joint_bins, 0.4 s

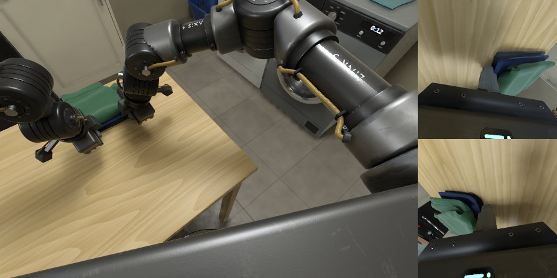R joints 94 -7 -109 79 -49 -8 57, 563 135 22, 27 36 -89, -81 -41 -41, 0. L joints 103 33 -123 126 -63 -32 114, 510 242 23, 45 2 -89, 81 41 42, 0. Torso joints 630. Base. Head -12 58. Camera 117 -14 531, 52 -11 -85, -21 -98 0

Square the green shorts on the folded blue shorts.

129 130 129 134 127 125 131 0 128 127 128 131 126 127 132 1 128 128 128 128 128 128
